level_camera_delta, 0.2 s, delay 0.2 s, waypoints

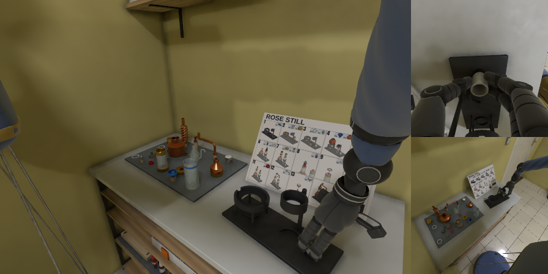R 262 481 405, -14 98 17, -83 -2 -56, 24, tips 0 -26 176, 15 18 177, -15 24 177. Base. Camera 535, -2 38 92, 100 5 0

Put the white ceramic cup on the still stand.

R501502501501500500486t500510497i500496499m500488496 B501499500
